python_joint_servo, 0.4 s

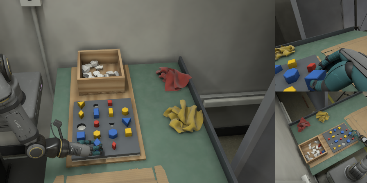R joints 77 42 16 122 -79 -52 81, 406 -232 69, 59 60 -55, 74 -67 6, 19, tips 12 24 104, 18 55 105, 3 56 105. Torso joints 505. Base. Camera 421 -851 897, 15 72 -67, 99 -16 5
arm.servo_j([1.342, 0.736, 0.278, 2.136, -1.383, -0.904, 1.413])
arm.gripper.move(0.019)
arm.move_thumb(0.012, 0.024, 0.104)
arm.move_index(0.018, 0.055, 0.105)
arm.move_middle(0.003, 0.056, 0.105)
torso.move(0.505)
base.move(0.000, 0.000, 0.000)

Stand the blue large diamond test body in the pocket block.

arm.servo_j([1.341, 0.753, 0.276, 2.126, -1.391, -0.911, 1.412])
arm.gripper.move(0.004)
arm.move_thumb(0.013, 0.036, 0.100)
arm.move_index(0.018, 0.047, 0.103)
arm.move_middle(0.004, 0.051, 0.103)
